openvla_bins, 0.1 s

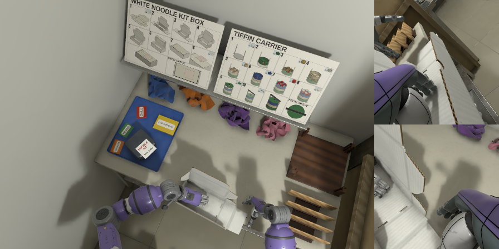R 275 409 1384, -37 67 64, 0 -69 72, 96, tips 15 -13 122, 21 104 125, 4 107 125, -12 108 121. L 35 367 1492, 11 18 98, -94 -30 16, 96, tips 14 11 123, 21 -103 125, 4 -104 125, -13 -104 122. Base. Camera 2332, -1 -39 -92

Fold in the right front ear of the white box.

125 133 130 142 125 146 255 128 124 126 128 132 126 128 132 125 128 131 126 128 128 128 128 128 128 225 128 128 128 128 129 128 128 128 128 128 128 128 128 128 128
